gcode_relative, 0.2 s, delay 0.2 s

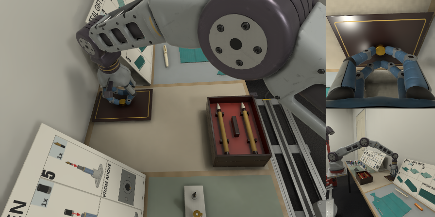R 883 -474 30, 0 -11 -99, 100 -1 0, 17, tips 19 -16 146, 18 17 147, -18 5 143, -18 -6 142. Base. Camera 703 7 566, 6 -62 -78, -100 0 -8

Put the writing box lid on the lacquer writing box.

G91 G1 X0.1 Y0.0 Z14.5 A0.0 B0.0 C0.0 S2.7
M100 (thumb) 0.0 -1.5 1.2
M100 (index) 0.0 2.1 1.1
M100 (middle) 0.0 2.6 1.5
M100 (ring) 0.0 -2.1 1.1
